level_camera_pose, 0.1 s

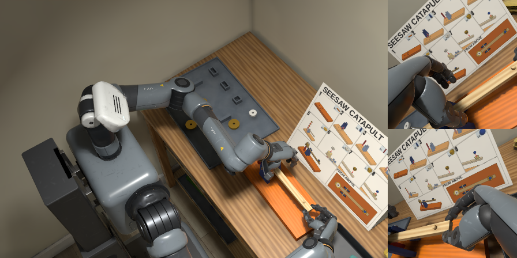R 222 1450 621, -47 37 80, 88 23 41, 7, tips 17 28 124, 24 58 125, 6 45 63, -14 43 56. L 138 1394 753, 0 100 -1, -87 0 -49, 60, tips 17 -9 124, 27 -85 125, 6 -85 125, -13 -40 66. Camera 1562, -9 83 55, 99 11 0
R555863405453537580588523541007t500500500i500500500m500500500r500500500 L534849438500600499413500451060t500500500i500500500m500500500r500500500

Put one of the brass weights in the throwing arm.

R555862405453537580588523541000t504516496i499485494 L533843441500600499413499451060t500501500r500499499
